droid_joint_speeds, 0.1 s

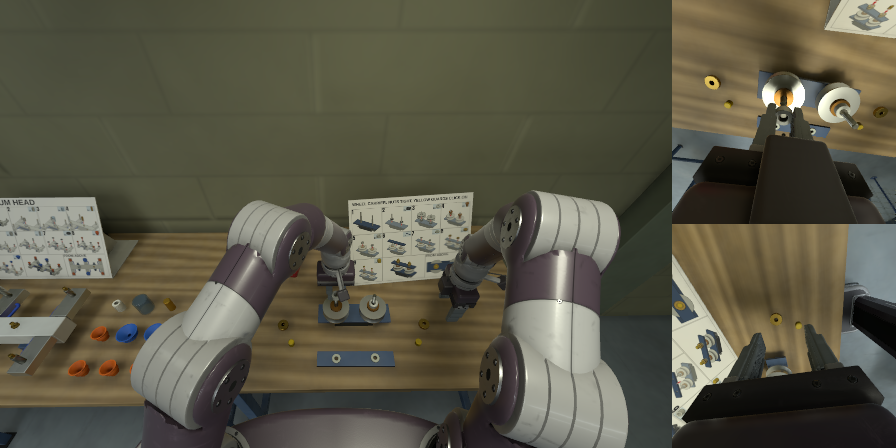R joints 18 16 33 100 0 30 -108, 401 -303 167, 1 0 -100, -100 0 -1, 56. L joints -26 33 26 82 0 37 26, 454 -6 147, 1 -1 -100, 0 -100 1, 23. Torso joints 805. Base. Camera 25 -2 835, 72 -1 -70, -1 -100 0

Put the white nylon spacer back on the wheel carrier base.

[0.00, 0.00, 0.00, 0.00, 0.00, 0.01, 0.00, 0.40, 0.00, 0.11, 0.05, -0.05, 0.00, -0.11, 0.00, 1.00, -0.001, 0.000, 0.000, 0.00]
